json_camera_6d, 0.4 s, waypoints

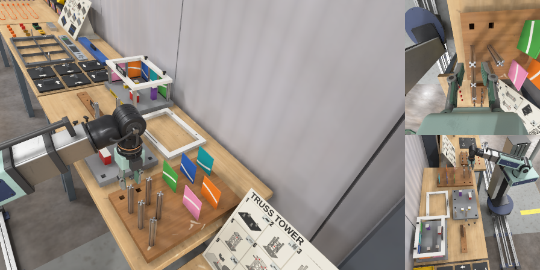R -222 142 827, -15 78 61, 78 -29 56, 36. Base. Camera 805, 15 -78 -61
{"arm": {"position": [-0.222, 0.142, 0.827], "rotation": [-0.610, -0.561, 0.560, 0.778, -0.288, 0.559], "gripper": 0.036}, "base": [0.000, 0.000, 0.000]}

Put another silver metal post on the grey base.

{"arm": {"position": [-0.229, 0.182, 0.857], "rotation": [-0.617, -0.558, 0.555, 0.772, -0.293, 0.564], "gripper": 0.036}, "base": [0.000, 0.000, 0.000]}
